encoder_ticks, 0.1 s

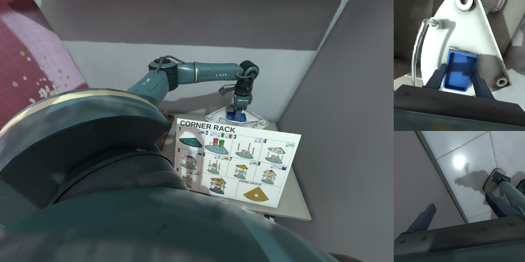R joints -15 24 -38 33 -133 10 -35, 32 -377 443, 1 -3 -100, -53 85 -3, 110. L joints 82 51 -86 78 -94 87 -19, 533 338 978, 0 0 -100, 73 68 0, 56. Torso joints 455. Base. Head 52 46. Camera 79 63 1384, 43 55 -72, 78 -62 0
1876,2326,1611,2425,536,2157,1652,110,2985,2629,1068,2941,976,3039,1827,56,455,0,0,2048,2636,2570

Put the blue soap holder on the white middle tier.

1876,2326,1611,2425,536,2157,1652,110,2985,2629,1068,2941,976,3039,1827,70,455,0,0,2048,2635,2570
